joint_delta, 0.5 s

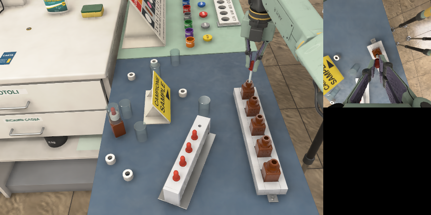R joints -64 115 49 132 44 99 32, 466 -70 163, 0 0 -100, -92 40 0, 10. Torso joints 618. Base. Camera 697 639 715, 5 -70 -71, -100 1 -8

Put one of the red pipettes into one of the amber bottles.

R499490515519515487497498
